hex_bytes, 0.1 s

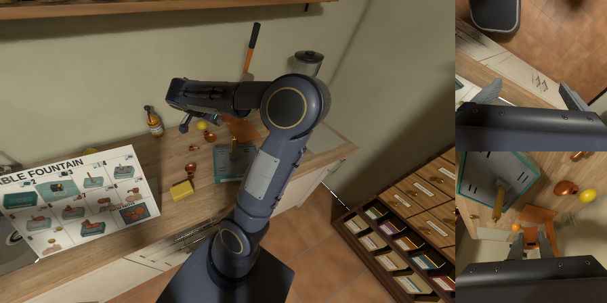R -43 392 523, 39 77 50, -79 1 61, 25. L -574 425 -154, 0 100 0, -59 0 -81, 110. Base. Head -54 48. Camera 638, 0 74 67, 100 0 0

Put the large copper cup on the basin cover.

7F27B18128858038A1FFF800800800800800800000800800800800800
